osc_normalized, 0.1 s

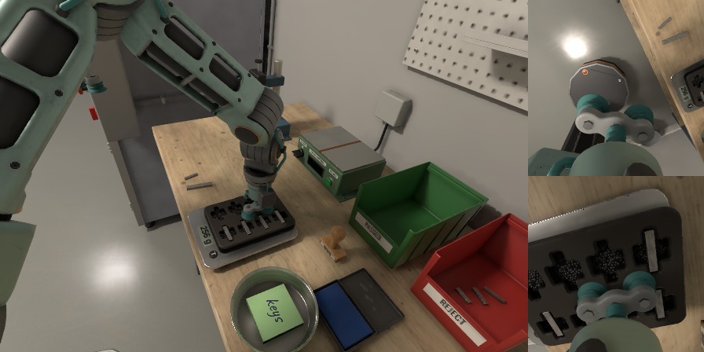R 501 -386 36, 0 0 -100, 70 -71 0, 40. L 457 -46 290, 0 0 -100, 0 -100 0, 40. Camera 84 -516 501, 75 22 -63, 32 -95 5

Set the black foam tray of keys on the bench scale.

[0.001, -0.002, 0.013, 0.000, 0.000, 0.000, -1.00, 0.000, 0.000, 0.000, 0.000, 0.000, 0.000, -1.00]
